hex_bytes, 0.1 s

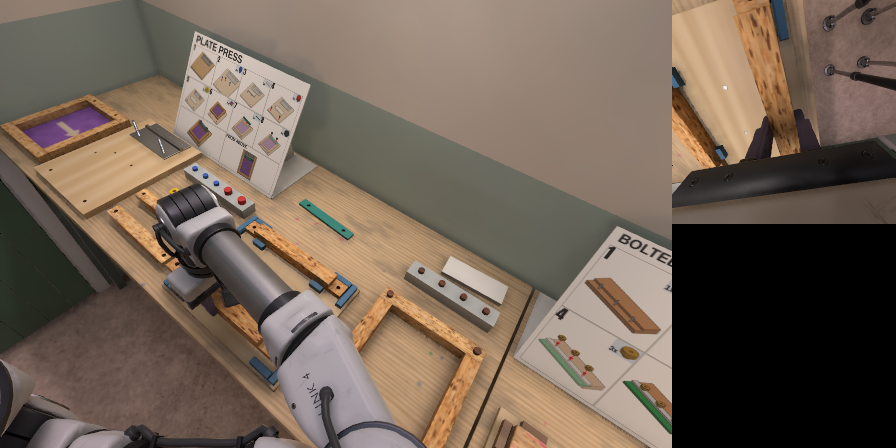R -161 556 302, 0 100 0, -61 0 -79, 29. Base. Camera 644, 6 74 67, 100 -8 0

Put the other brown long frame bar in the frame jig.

7F8805820800800800FFF800800800
